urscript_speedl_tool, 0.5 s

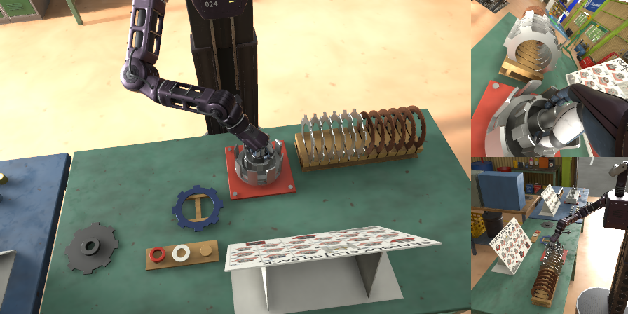R 18 820 596, 1 100 -3, 91 -2 -41, 40, tips 13 13 104, 20 66 105, 6 66 105, -8 34 54, -18 33 50. Base. Camera 912, -5 81 58, 100 6 0

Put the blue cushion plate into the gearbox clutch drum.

speedl(in_tool([-0.006, -0.001, -0.101, 0.02, -0.02, -0.05]), a=5)
rq_move(129)
set_thumb([0.000, 0.000, 0.000])
set_index([0.000, 0.000, 0.000])
set_middle([0.000, 0.000, 0.000])
set_ring([0.000, 0.000, 0.002])
set_little([0.000, 0.000, 0.000])
set_base([0.000, 0.000, 0.000])
